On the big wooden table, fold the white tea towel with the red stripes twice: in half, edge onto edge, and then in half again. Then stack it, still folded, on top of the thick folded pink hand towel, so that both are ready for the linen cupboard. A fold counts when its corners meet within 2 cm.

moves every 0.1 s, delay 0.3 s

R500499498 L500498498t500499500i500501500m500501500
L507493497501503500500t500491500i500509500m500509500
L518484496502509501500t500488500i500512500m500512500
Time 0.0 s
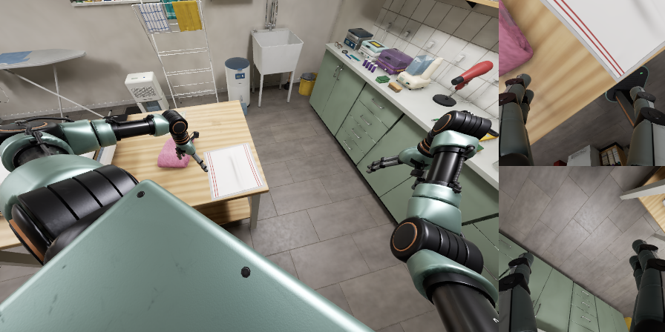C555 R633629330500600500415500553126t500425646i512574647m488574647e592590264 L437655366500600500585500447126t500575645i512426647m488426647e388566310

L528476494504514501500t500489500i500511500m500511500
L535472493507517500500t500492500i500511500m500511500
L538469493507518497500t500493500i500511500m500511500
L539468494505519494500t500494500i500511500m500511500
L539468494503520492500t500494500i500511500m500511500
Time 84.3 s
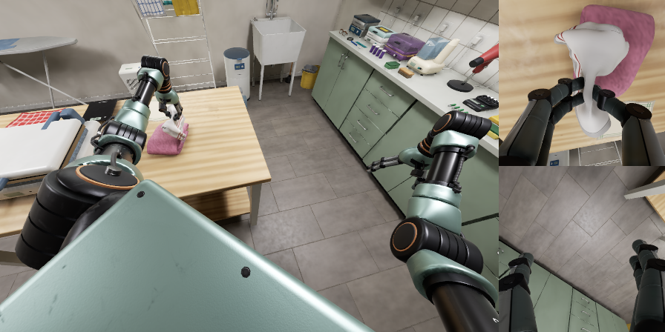C555 R633629330500600500415500553126t500425646i512574647m488574647e592590264 L412629414490599510400490499003t500518645i512498645m488499645e415583329

L477514498502500498500
L476511497502500499500
L475511497502500499500
L476511498502500498500
L479514498
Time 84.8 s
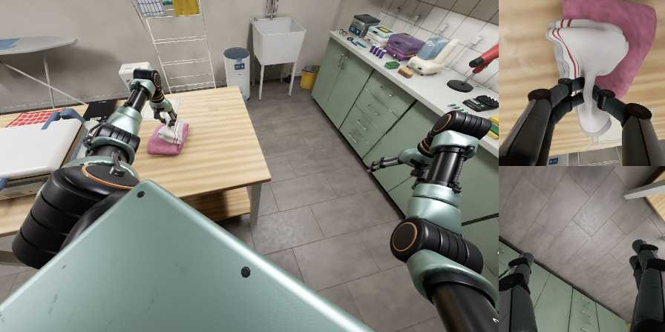C555 R633629330500600500415500553126t500425646i512574647m488574647e592590264 L401639414493599513400493498003t500518645i512498645m488499645e411582326

L484516498
L493515498
L500513498
L502507497
L501503497
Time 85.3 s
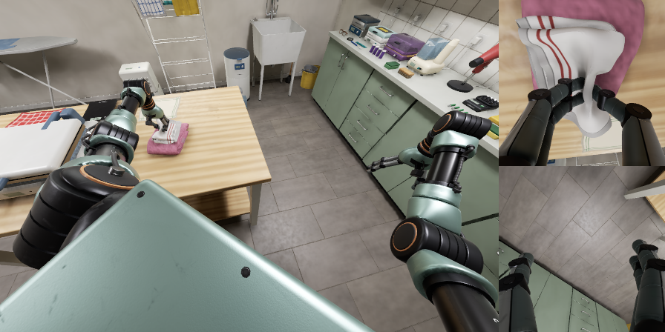C555 R633629330500600500415500553126t500425646i512574647m488574647e593590264 L391648414495599515400495498002t500518645i512498645m488499645e412582328

hold
hold
L499501497t500480491i500514493
L498501497t500491496i500500499m500499499
L497501497t500513501i500475503m500479503
L496501497t500529501i500460502m500456502
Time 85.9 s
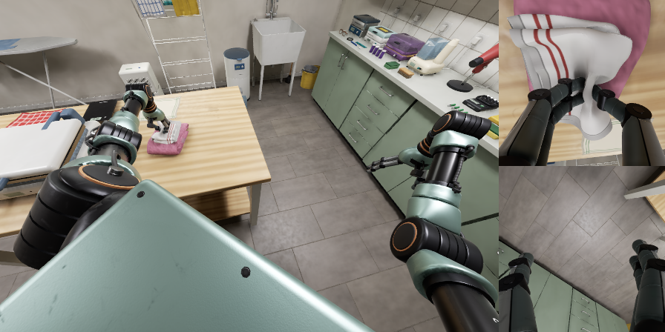C555 R633629330500600500415500553126t500425646i512574647m488574647e592590265 L391649415495599515400495498003t500518645i512498645m488499645e413582328

L497499498t500533501i500462501m500458501
L498498498t500522499i500468499m500472499
L498500497t500509499i500470496m500487498
L498500498i500476496m500495499
L498499498i500481497
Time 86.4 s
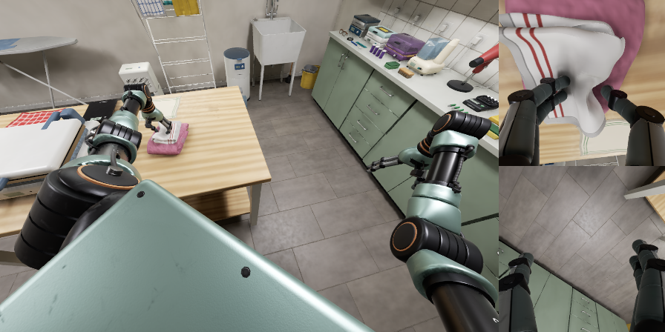C555 R633628330500600500415500553126t500425646i512574647m488574647e593590264 L389649414495599515400495498064t500544646i512466647m488460648e413581329

L498499498
L497498498i500495500
L498498498i500500501
L498499497i500504502
L497499497i500507502
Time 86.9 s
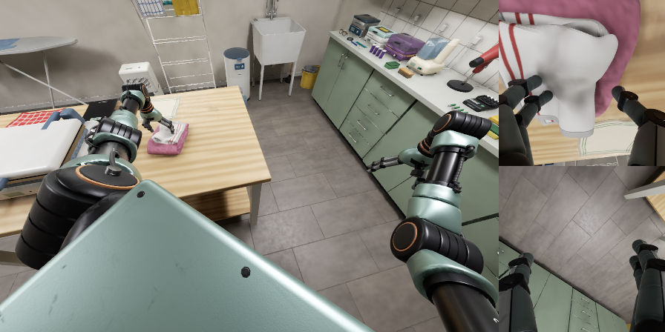C555 R633629330500600500415500553126t500425646i512574647m488574647e592590264 L387650414495599515400495498086t500549645i512440643m488452646e414580330

L496498498i500510502
L497497498i500511502
L499492498i500511502
L500484498500500501500i500509501
L502477496499500501500i500504500
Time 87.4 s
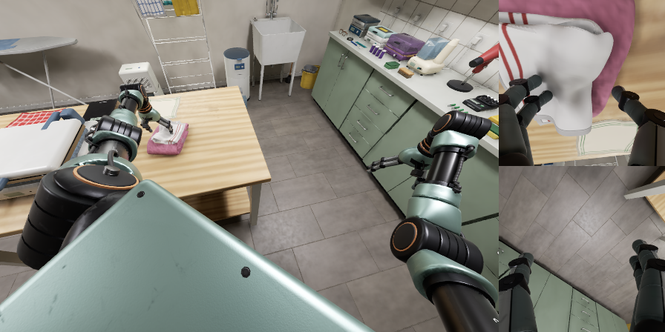C555 R633629330500600500415500553126t500425646i512574647m488574647e592590264 L385650414495599515400495498084t500549645i512444645m488452646e414579331

L504471495499500501500i500501500
L507467493499500502500i500499500
L511465491498500502500
L513466489498500502500
L513469489498500501500
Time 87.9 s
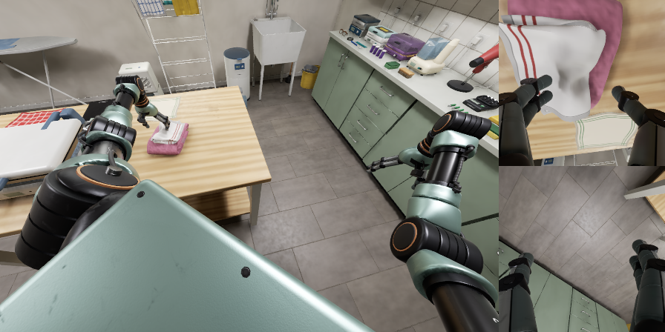C555 R633629330500600500415500553126t500425646i512574647m488574647e593590264 L386639413493599514400493498080t500549645i512453647m488452646e408578327

L512474489498500501500
L510478491
L507487494
L502495496
hold
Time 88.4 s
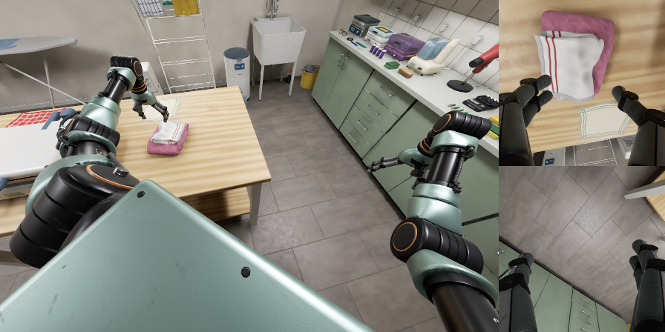C555 R633629330500600500415500553126t500425646i512574647m488574647e593590264 L393623409489599510401490499080t500549645i512453647m488452646e401573323

hold
L501507507506497495500
L502516515512495491500
L502520517514494490500
L502520517515494490500
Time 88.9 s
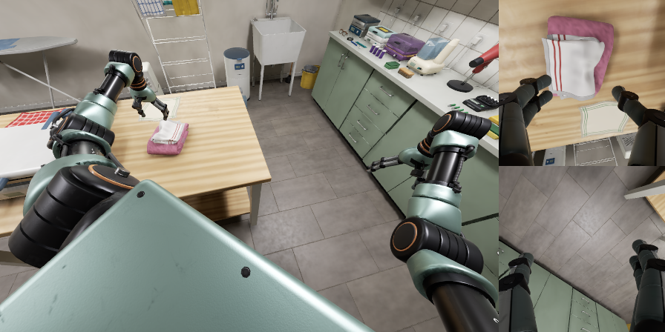C555 R633629330500600500415500553126t500425646i512574647m488574647e593590264 L394621408490599510401490499080t500549645i512453647m488452646e401573323

L502520517515494491500
L502520517515494491500
L502522517516494491500
L501522516516495492500
L498524510510497495500
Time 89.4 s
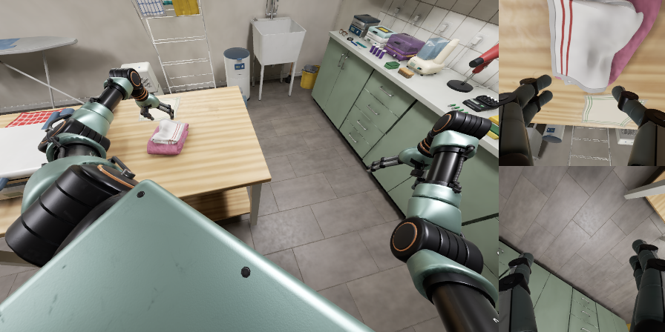C555 R633629330500600500415500553126t500425646i512574647m488574647e593590264 L395633420506593536401511487080t500549645i512453647m488452646e398575319

L495524504504499498500
L495520501
L496515499
L498507498
hold
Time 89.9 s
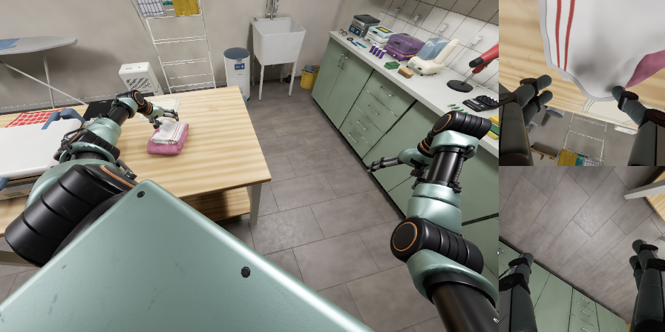C555 R633629330500600500415500553126t500425646i512574647m488574647e593590264 L395645427512584552404524484080t500549645i512453647m488452646e402582319

hold
hold
L501504497
L501503497500500499500t500503501
L500502498
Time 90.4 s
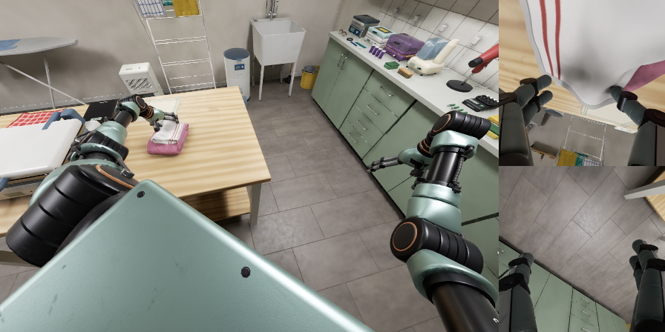C555 R633629330500600500415500553126t500425646i512574647m488574647e592590265 L393648428511584553404523484078t500547645i512453647m488452646e404584321

L498501498t500503501
L495502497t500504500
L492502497
L491502496
L491502496t500506500
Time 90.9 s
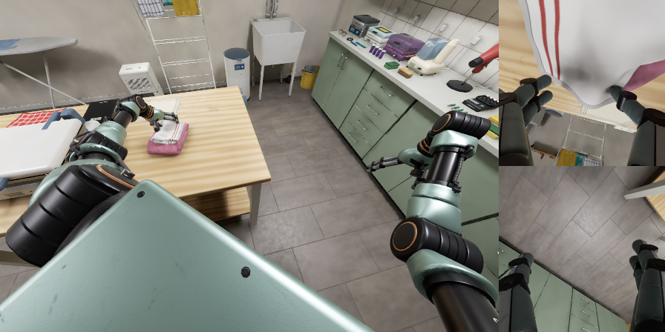C555 R633629330500600500415500553126t500425646i512574647m488574647e592590265 L393648428511584553404522484078t500547646i512453647m488452646e404584320

L490502496t500507500
L491502497
L492502497t500508500
L495502497
Lt500508500
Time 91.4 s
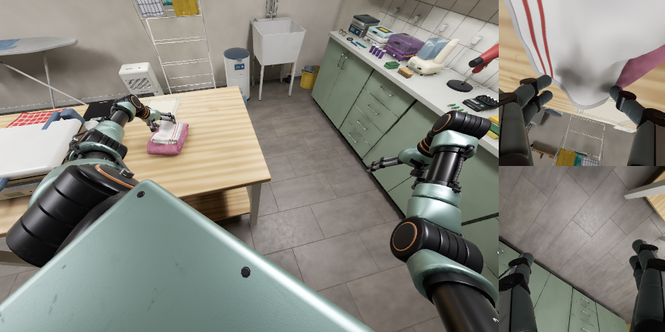C555 R633629330500600500415500553126t500425646i512574647m488574647e592590265 L388648427511584554404523484077t500546646i512453647m488452646e404583321

hold
L499503496
hold
hold
L499496496500499500500
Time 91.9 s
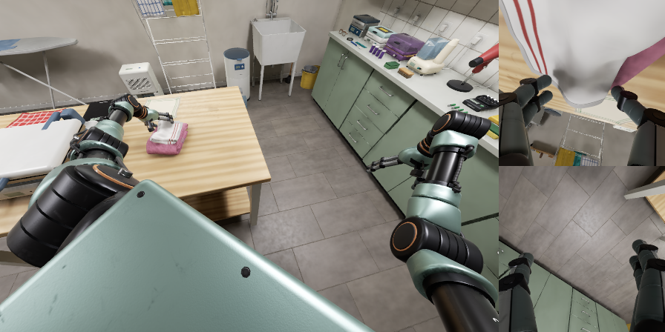C555 R633629330500600500415500553126t500425646i512574647m488574647e592590265 L386648427511584554404522485079t500549646i512453647m488452646e404582322

L500488495501498502500t500506499
L505480495500498505500t500500499
L511478494498498506500t500496500
L516481496494498507500t500495500
L518485498489498508500
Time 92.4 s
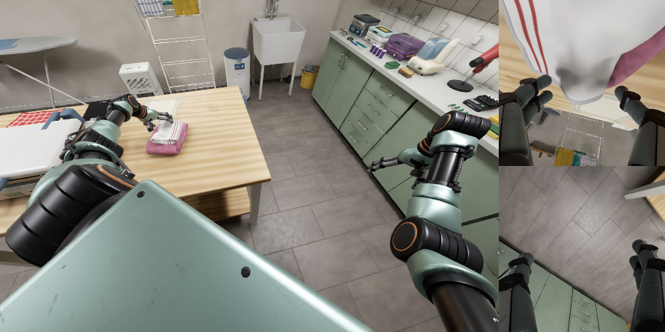C555 R633629330500600499415500553126t500425646i512574647m488574647e593590264 L387645426507584554403519483085t500555645i512453647m488452646e399580317

L518488500488498508500t500498500
L518490500488498508500
L518490499488497509500
L517490498489498508500
L511493498493499505500
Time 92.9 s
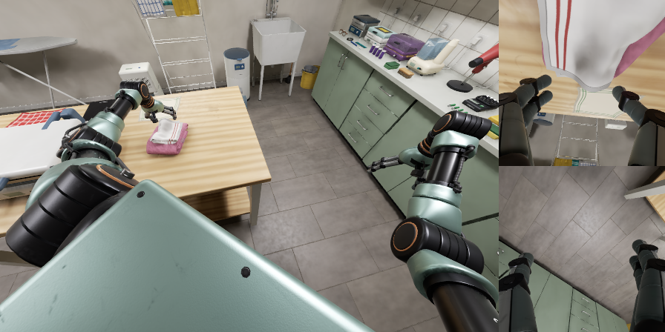C555 R633629330500600500415500553126t500425646i512574647m488574647e592590265 L394638426494590542403504478080t500550645i512453647m488452646e403581321

hold
L500498497
hold
hold
L499501501503494501500t500496500i500504500m500505500
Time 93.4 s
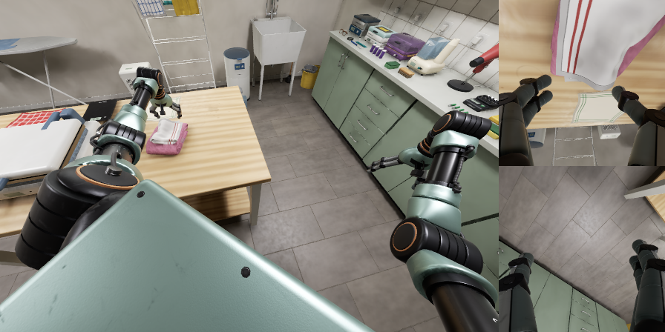C555 R633629330500600500415500553126t500425646i512574647m488574647e592590264 L400635425483595527404490476080t500549645i512453647m488452646e415583329

L498504504505488502500t500488500i500512500m500512500
L497505505506487502500i500512500m500512500
L496504505507486502500t500491500i500510500m500510500
L496503505507486503500m500505500
L497503505506487503500t500500501i500501500m500501500
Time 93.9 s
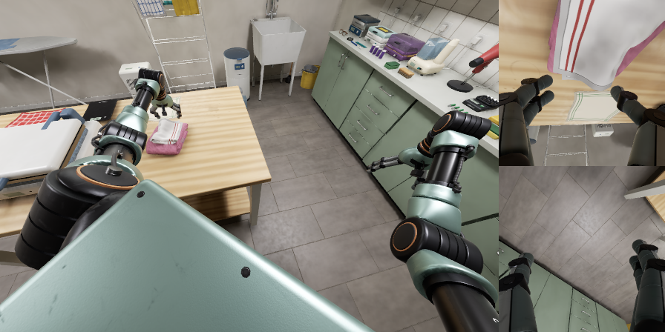C555 R633629330500600500415500553126t500425646i512574647m488574647e592590264 L399636427478593530407490464067t500543645i512459647m488459646e417584330

L498504504506487504500t500495499i500504499m500504499
L497505504506486504500t500497500i500501500m500501500
L497506505506486504500t500495499i500504500m500504500
L497508504505487504500t500500501i500500501m500500501
L498512503503492503500t500501500
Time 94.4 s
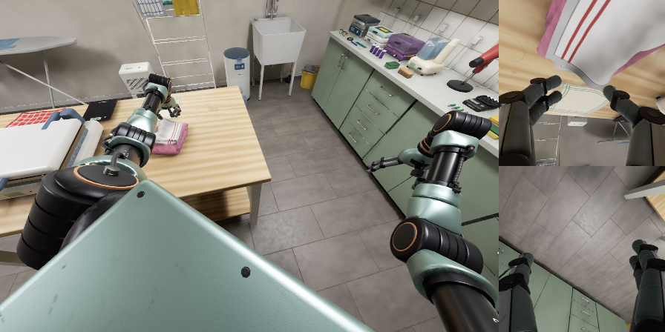C555 R633628330500600500415500553126t500425646i512574647m488574647e592590264 L397639430466588533419490443054t500537646i512466647m488466646e421586331

L499515501502496502500i500499500
L500513499
L500511498
L500505498
L501500497
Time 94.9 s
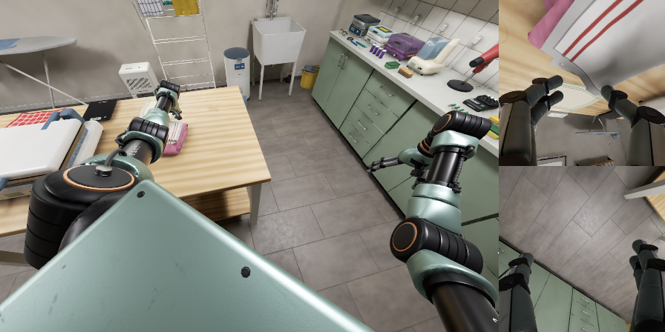C555 R633629330500600500415500553126t500425646i512574647m488574647e592590264 L395646433455584532431491428050t500535645i512467647m488467647e432584336

Li500499500
hold
hold
hold
Li500499500
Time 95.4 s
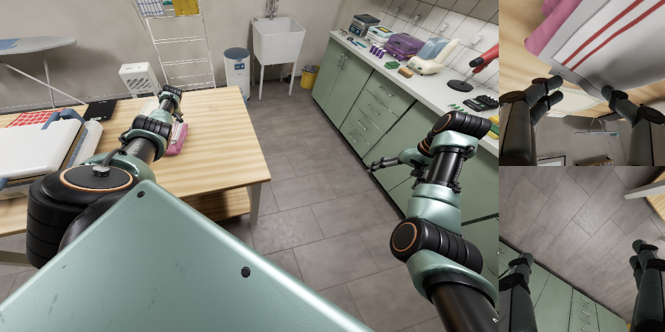C555 R633629330500600500415500553126t500425646i512574647m488574647e592590264 L395649434455584532431491428051t500535645i512467647m488467647e433584337

L501498496
hold
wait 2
L499500498498501502500
L500502498497501504500
L502502497497501503500
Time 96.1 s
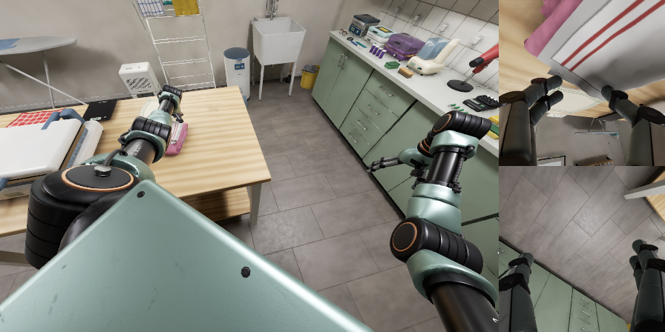C555 R633629330500600500415500553126t500425646i512574647m488574647e592590264 L395649433455584532431491428051t500535645i512466647m488467647e432585336

Li500500501
hold
Li500499501
L499503495t500504500i500494501m500495499
L498502495501505499500t500510500i500485501m500489500
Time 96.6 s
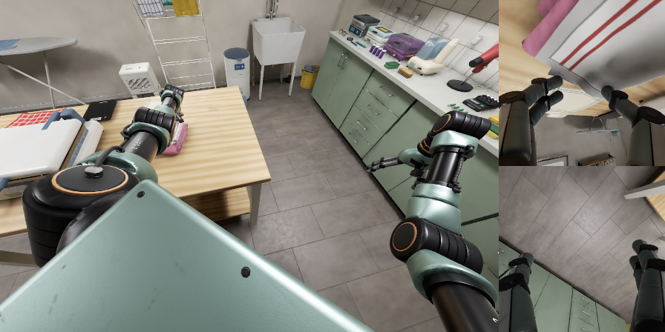C555 R633629330500600500415500553126t500425646i512574647m488574647e592590265 L394649434453583530431487429050t500535645i512468646m488467647e436579341

L498502495502510497500i500483501
L498502496502513497500i500482500m500493500
L499502497501512498500i500484500
L501502498500511498500t500502500i500487500
L501502499500510499500i500490500
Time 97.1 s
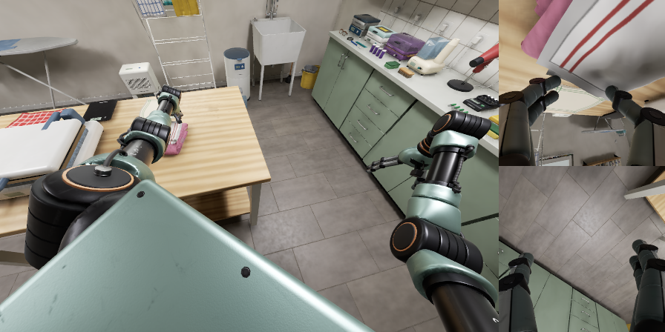C555 R633629330500600500415500553126t500425646i512574647m488574647e592590265 L394649434459583537424491436067t500543645i512461646m488458647e427588333

L501502499500508500500
L500501498500507499500i500495500
L500501498500505499500t500501501i500497501
Lt500497500i500501500m500502500
Lt500493500i500507501m500505500
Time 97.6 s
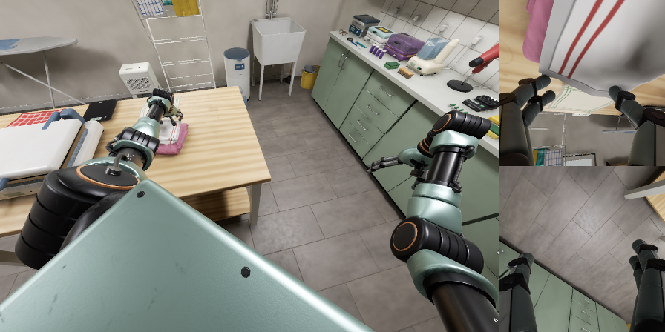C555 R633629330500600500415500553126t500425646i512574647m488574647e592590265 L394649434467584544414493449074t500545645i512451646m488456647e422589330

Lt500488499i500510500m500508500
Lt500488499i500512500m500509499
L500501497t500491499i500512500m500508499
L499499497i500509500
L499495497t500497500i500507500m500504500
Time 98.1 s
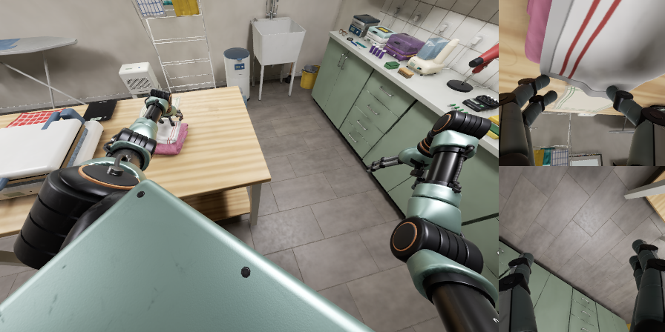C555 R633629330500600500415500553126t500425646i512574647m488574647e592590265 L394649434470584546412494453063t500538645i512453647m488461647e420589329

L500488497500501501500i500505500
L501481496500503500500
L502476490498505499500m500502501
L503472483494507498500t500512501i500494500m500490501
L505474479491508497500t500515501i500491500m500487501
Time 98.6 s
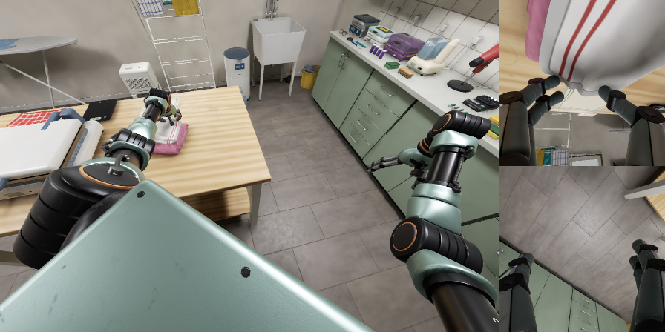C555 R633629330500600500415500553126t500425646i512574647m488574647e592590264 L394647434470584546412494454047t500531644i512464647m488469646e419589328

L504485485494505498500i500492500m500488500
hold
L501498498499500500500
hold
hold
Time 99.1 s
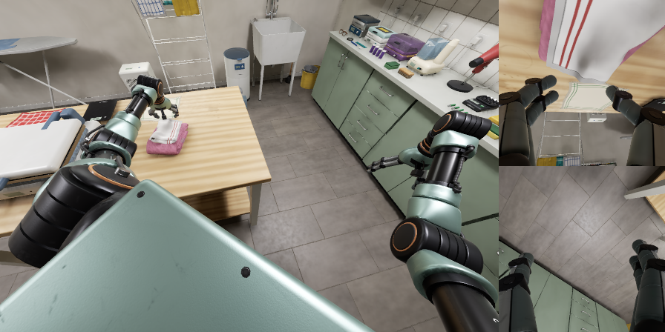C555 R633628330500600500415500553126t500425646i512574647m488574647e593590265 L396636427477589540407492464069t500544646i512457647m488458647e409585324

L499498502499490494500
L498497506499479487500
L501498508500476485500
L500499507502476485500
L499499506505476486500
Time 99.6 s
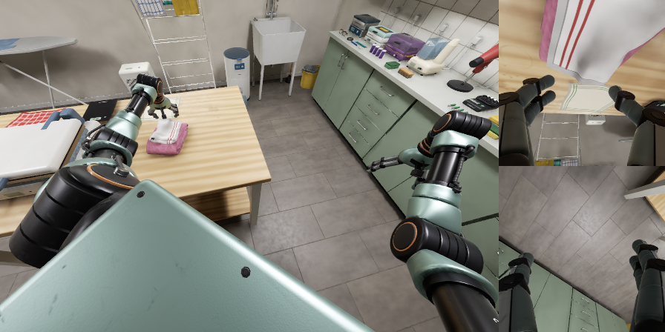C555 R633628330500600500415500553126t500425646i512574647m488574647e593590265 L396636429479591537411498454071t500545646i512457647m488456647e414583329

L499498506508476487500
L499498505510477487500
L498498505511477486500
L498498506510478485500
L499499506509478485500
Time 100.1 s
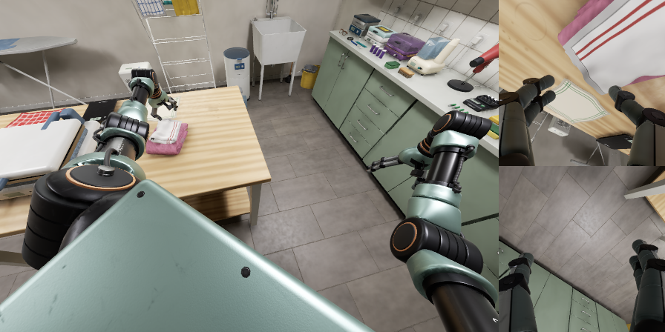C555 R633629330500600500415500553126t500425646i512574647m488574647e592590264 L395636433488593536439521424071t500545646i512457647m488456647e419579333

L500499506509477486500
L500499506509476488500
L500499506510475491500
L500499505511477493500
L501498502508485496500
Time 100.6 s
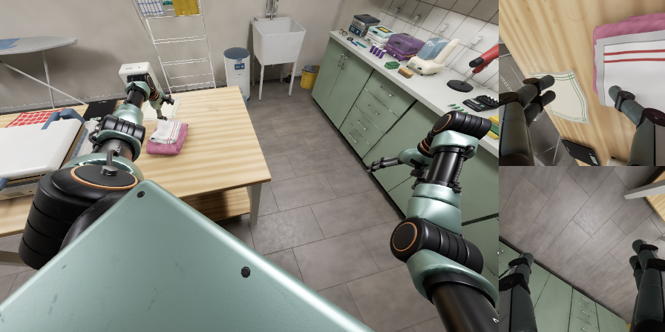C555 R633629330500600500415500553126t500425646i512574647m488574647e592590264 L395636438494587549491549413071t500545646i512457647m488456647e416581331

hold
hold
L500499498
hold
hold
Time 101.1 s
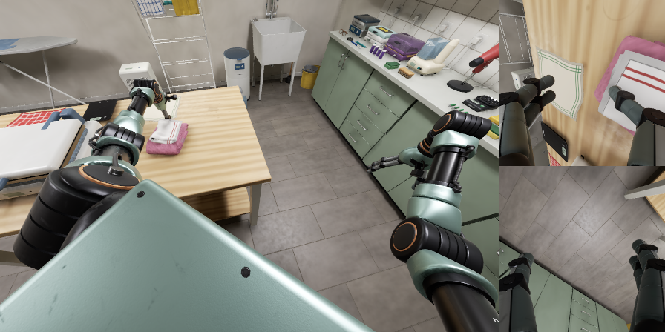C555 R633629330500600500415500553126t500425646i512574647m488574647e592590264 L394636441486581557518559421071t500545646i512457647m488456647e414584328

L501491492497500500500
L502483485493500499500
L501478479491499499500
L501476474489499500500
L502476467486499500500
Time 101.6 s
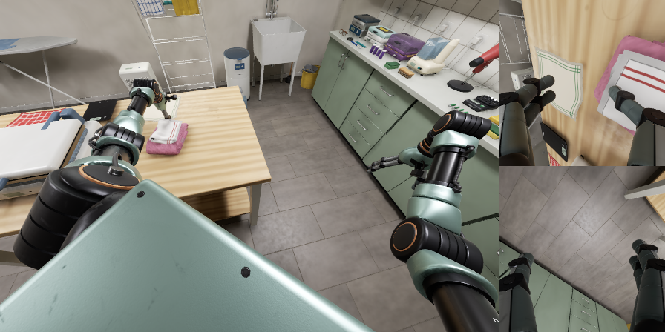C555 R633629330500600500415500553126t500425646i512574647m488574647e592590264 L394635440486582556518557420071t500545646i512457647m488456647e414583328

L502477462485499499500
L502479459484499499500
L502481459485499499500
L501483462486499499500
L501485466487500499500
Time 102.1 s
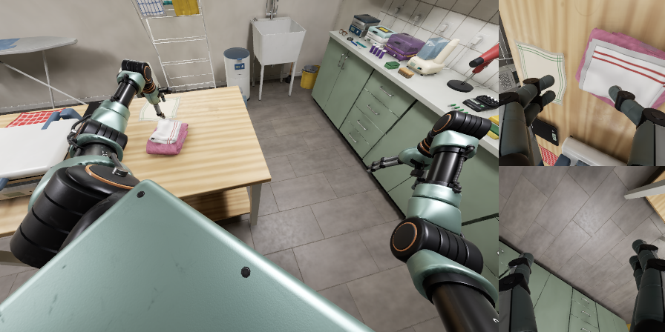C555 R633629330500600500415500553126t500425646i512574647m488574647e592590264 L395623423486593533520536409071t500545646i512456647m488456647e402575323

L501488471489500499500
L501490476491499499500
L501493485
hold
hold
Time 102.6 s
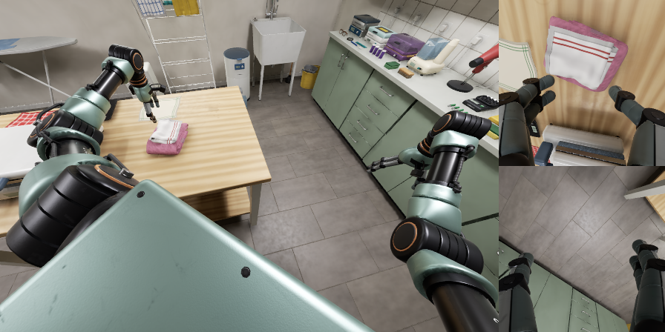C555 R633629330500600500415500553126t500425646i512574647m488574647e593590264 L396616405487599511521513403071t500545646i512456647m488456647e396567320

L500499497
hold
hold
hold
hold
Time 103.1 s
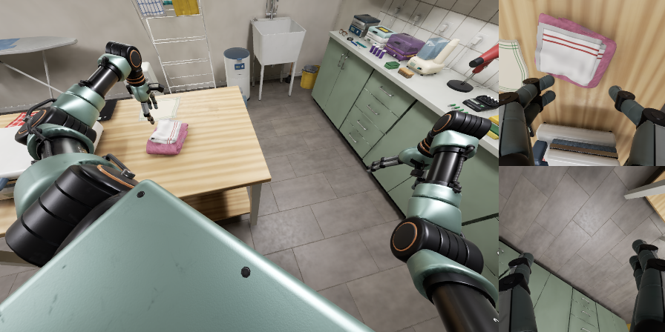C555 R633629330500600500415500553126t500425646i512574647m488574647e593590264 L397615403487599508522511403071t500545646i512456647m488456647e395566319

hold
hold
hold
hold
hold
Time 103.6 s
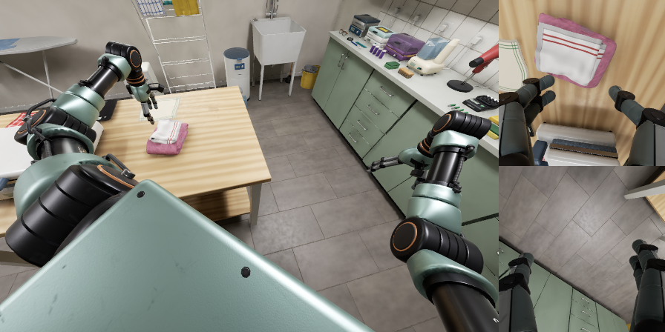C555 R633629330500600500415500553126t500425646i512574647m488574647e592590264 L396615403487599508522511403071t500545646i512456647m488456647e395566319

hold
hold
hold
hold
hold
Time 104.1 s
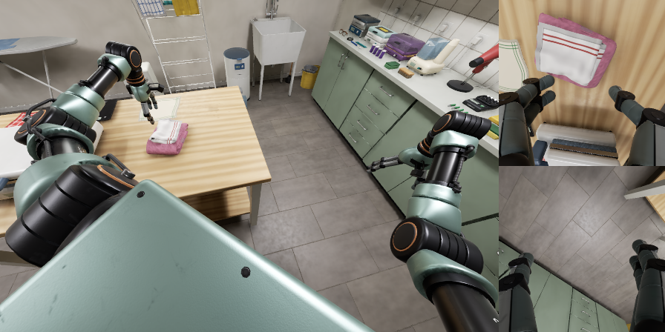C555 R633629330500600500415500553126t500425646i512574647m488574647e592590264 L396615403487599508522511403071t500545646i512456647m488456647e395566319

done
